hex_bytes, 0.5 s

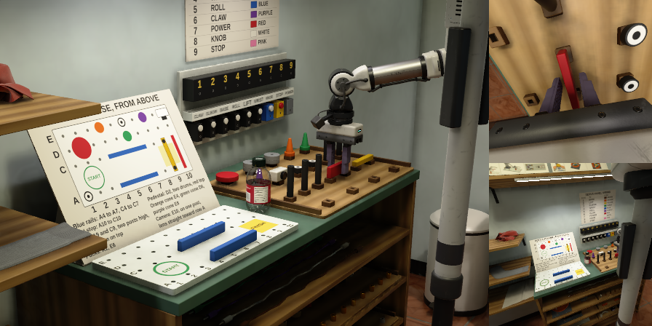R 247 530 1863, 0 100 -1, -81 0 58, 30. Base. Camera 568, 0 27 96, 100 -1 0

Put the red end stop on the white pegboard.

800800800800800800F90800800800
